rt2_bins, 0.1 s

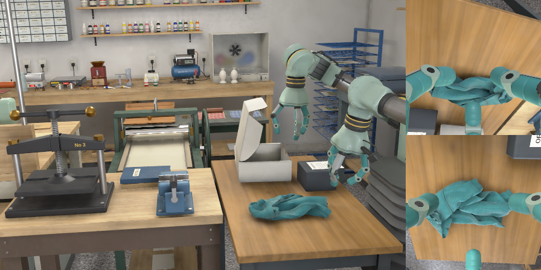R 483 -104 234, 5 0 -100, -87 50 -4, 78, tips 0 -46 147, 41 24 146, -41 24 147. L 438 207 192, 14 -21 -97, 71 71 -6, 40, tips 0 28 146, 25 -15 146, -24 -14 147. Base. Camera 859 1265 622, -6 -96 -27, -100 7 -3

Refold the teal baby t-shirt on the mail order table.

0 127 128 126 128 128 125 157 128 130 128 126 127 128 129 127 128 128 126 127 128 129 130 183 128 128 128 128 128 128 128 128 128 128 128 128
